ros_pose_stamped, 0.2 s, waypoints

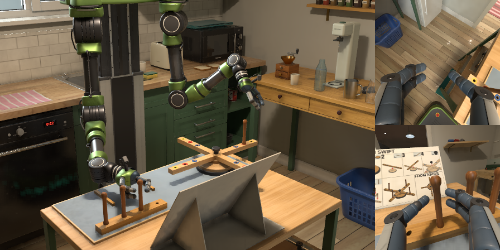R 718 -330 102, 99 -10 0, -10 -99 0, 31, tips 0 -25 145, 12 23 147, -12 23 147. L 448 462 202, 45 35 -82, 62 -79 0, 43, tips 0 31 146, 12 -30 146, -12 -30 147. Base. Camera 1964 -978 847, -78 53 -34, 56 83 0
right_pose: {position: {x: 0.7185, y: -0.3303, z: 0.1022}, orientation: {x: 0.707, y: -0.036, z: 0.705, w: 0.036}}
right_gripper: {position: 0.0308}
right_thumb: {thumb_x: 0.0000, thumb_y: -0.0246, thumb_z: 0.1451}
right_index: {index_x: 0.0115, index_y: 0.0231, index_z: 0.1467}
right_middle: {middle_x: -0.0115, middle_y: 0.0234, middle_z: 0.1466}
left_pose: {position: {x: 0.4481, y: 0.4623, z: 0.2017}, orientation: {x: -0.902, y: -0.311, z: -0.283, w: 0.098}}
left_gripper: {position: 0.0434}
left_thumb: {thumb_x: 0.0000, thumb_y: 0.0307, thumb_z: 0.1456}
left_index: {index_x: 0.0115, index_y: -0.0298, index_z: 0.1462}
left_middle: {middle_x: -0.0115, middle_y: -0.0299, middle_z: 0.1468}
base: {forward: 0.0000, left: 0.0000, turn_left: 0.000}

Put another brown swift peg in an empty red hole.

right_pose: {position: {x: 0.7186, y: -0.3316, z: 0.1023}, orientation: {x: 0.705, y: -0.032, z: 0.707, w: 0.030}}
right_gripper: {position: 0.0312}
right_thumb: {thumb_x: 0.0000, thumb_y: -0.0251, thumb_z: 0.1453}
right_index: {index_x: 0.0115, index_y: 0.0225, index_z: 0.1464}
right_middle: {middle_x: -0.0115, middle_y: 0.0240, middle_z: 0.1467}
left_pose: {position: {x: 0.4478, y: 0.4624, z: 0.2017}, orientation: {x: -0.904, y: -0.304, z: -0.286, w: 0.096}}
left_gripper: {position: 0.0437}
left_thumb: {thumb_x: 0.0000, thumb_y: 0.0315, thumb_z: 0.1451}
left_index: {index_x: 0.0115, index_y: -0.0306, index_z: 0.1468}
left_middle: {middle_x: -0.0115, middle_y: -0.0304, middle_z: 0.1463}
base: {forward: 0.0001, left: 0.0004, turn_left: 0.000}
